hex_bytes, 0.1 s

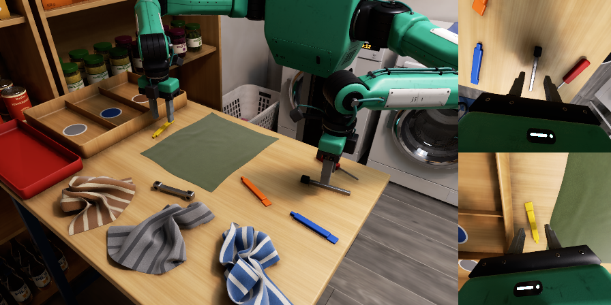R -204 504 898, 0 100 -1, 92 0 -39, 42. L 229 505 622, 0 100 0, 47 0 88, 41. Base. Camera 551, 0 58 81, 100 1 0

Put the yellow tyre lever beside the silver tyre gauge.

7FA7F38218008017F1A8C7FE7FE82280A7FA801AE8800800800
